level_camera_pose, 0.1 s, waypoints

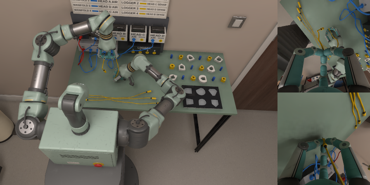R -95 1140 821, -63 77 3, -77 -63 0, 7, tips 0 -10 146, 12 6 146, -9 5 146. L -116 888 777, 1 100 0, 3 0 100, 0, tips 0 8 133, 7 -4 134, -7 -4 134. Base. Camera 2035, 4 85 53, 100 -5 0
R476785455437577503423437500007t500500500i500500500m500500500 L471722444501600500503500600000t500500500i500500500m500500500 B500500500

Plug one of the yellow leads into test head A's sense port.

R476775455450586512414453482000t500509495i487493493m514493492 L456724444519598499491503600000t500495497i495504496m506504496
